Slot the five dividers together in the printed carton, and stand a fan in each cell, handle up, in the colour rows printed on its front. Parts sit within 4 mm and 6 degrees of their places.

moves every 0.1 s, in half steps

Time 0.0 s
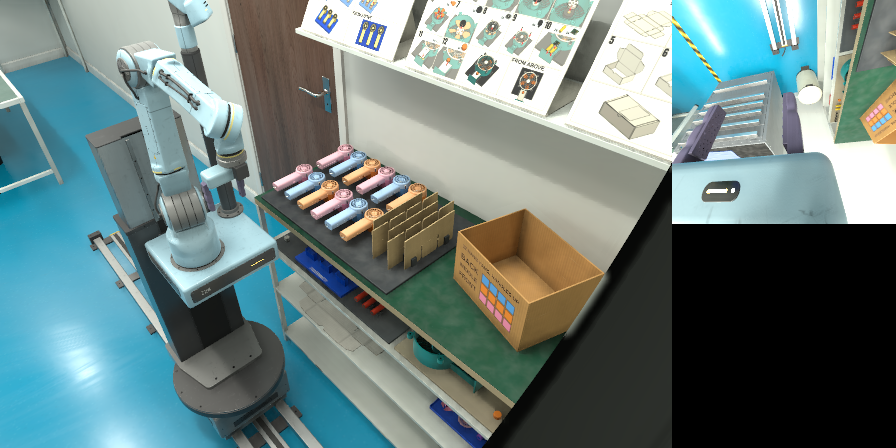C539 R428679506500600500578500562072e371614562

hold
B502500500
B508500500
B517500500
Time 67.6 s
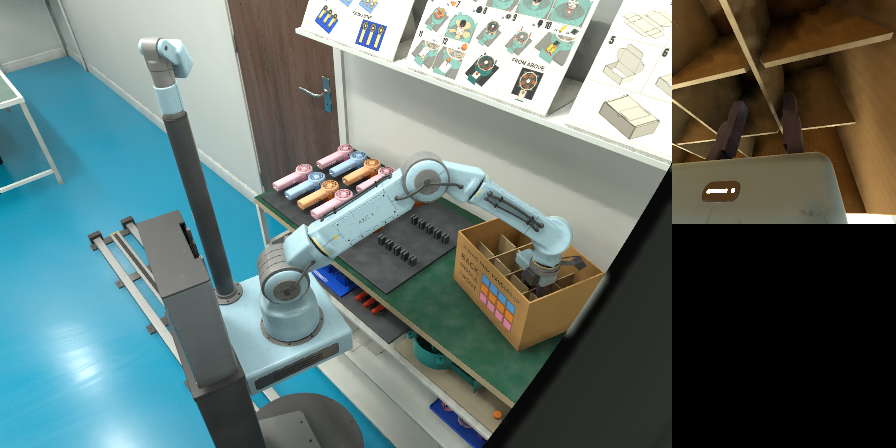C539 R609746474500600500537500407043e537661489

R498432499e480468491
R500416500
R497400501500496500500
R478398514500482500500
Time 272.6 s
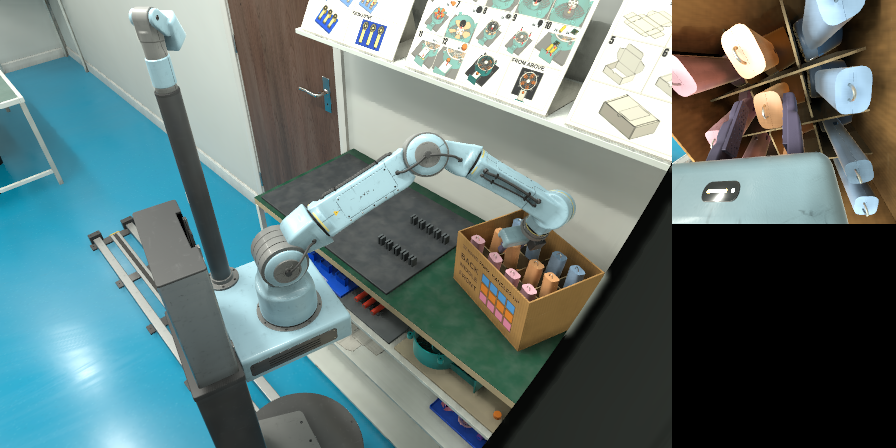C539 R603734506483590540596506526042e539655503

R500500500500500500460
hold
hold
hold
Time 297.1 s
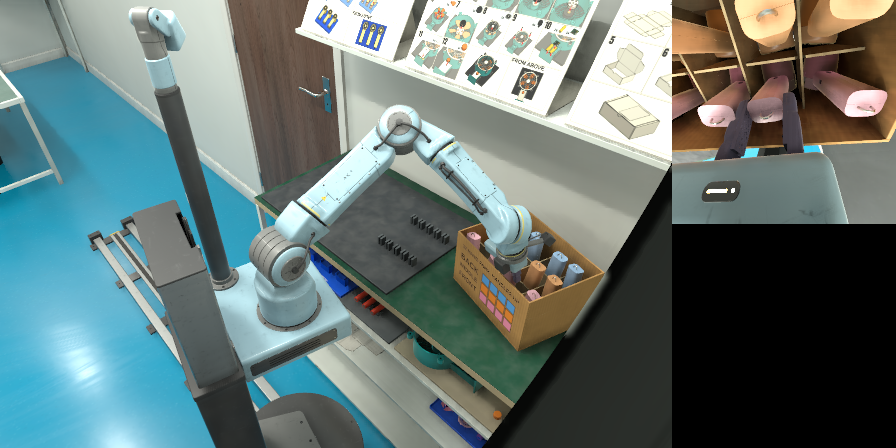C539 R594732476525596511546498411035e527648519

R499500506496500500500
R498502504
hold
hold
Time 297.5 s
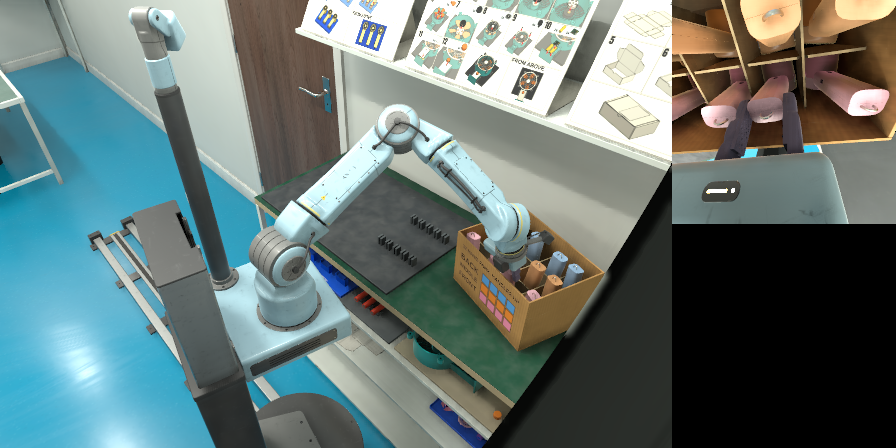C539 R594732476526596510546497411035e526648521

R500504500
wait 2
R500500500
hold
R499500502
R497500503
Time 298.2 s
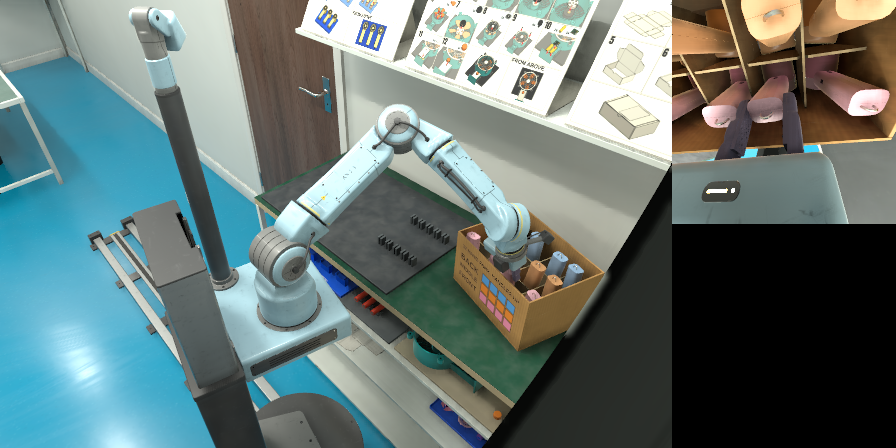C539 R594732476525596509546497411035e526648521

hold
R500502500
R500504500
hold
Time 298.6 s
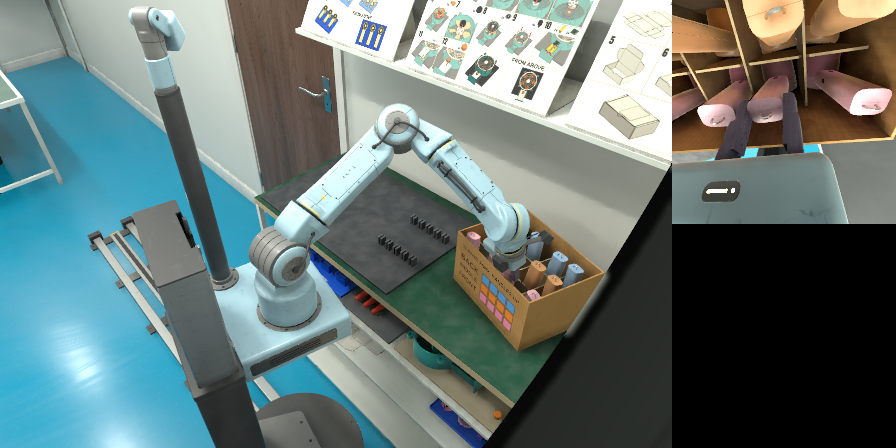C539 R593732476525596510546497411035e526648521

hold
hold
R499502502498500499500
hold
hold
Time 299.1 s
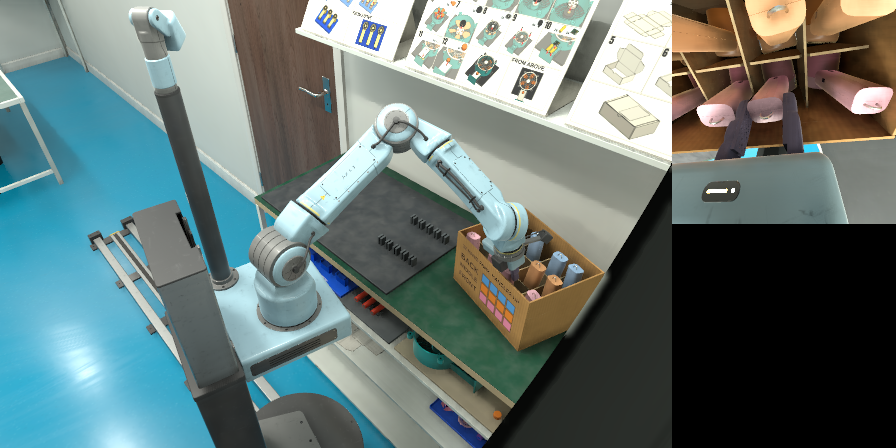C539 R593732477526596509545496411035e525648521

hold
R501504503498500499514
R501504503498500499505
hold
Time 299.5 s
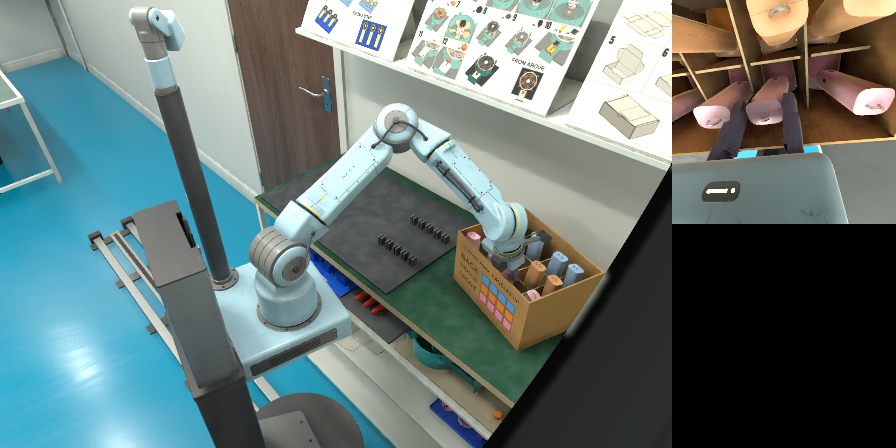C539 R593733477526596508545495411045e525648522

hold
hold
hold
R501500498
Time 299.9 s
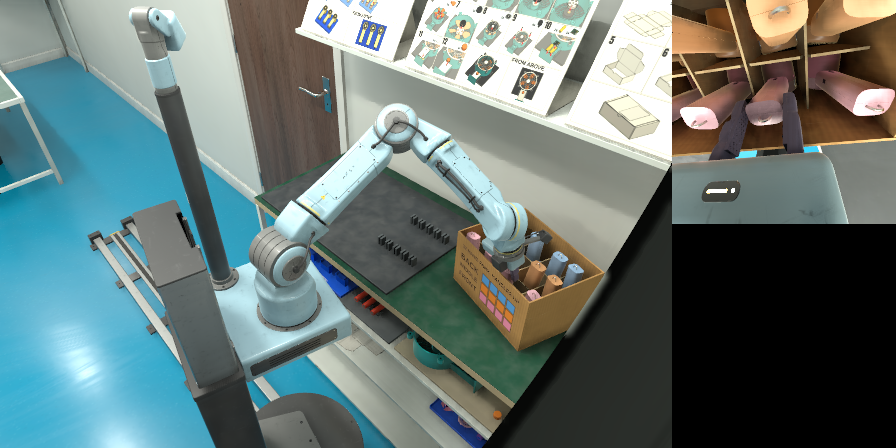C539 R593733477526596508545495411040e525648522

R502500496
R502500496
hold
hold
hold
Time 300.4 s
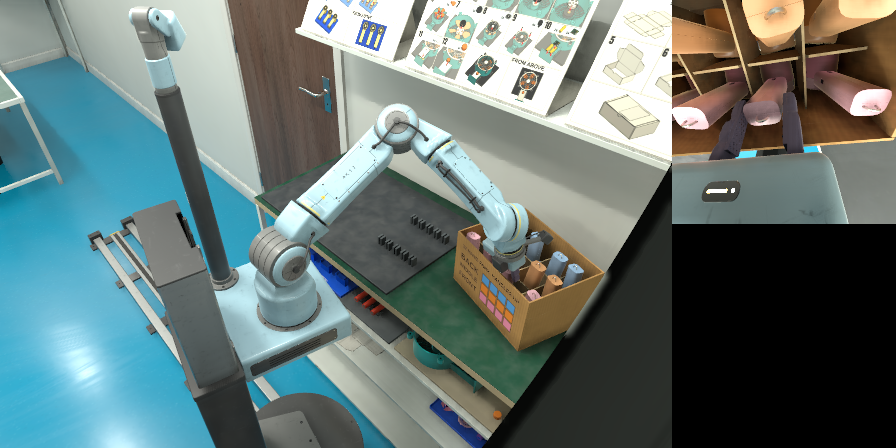C539 R594733476526596508546495411040e526649522

R496488498
R494474499
R494460499
R496452500e482478501
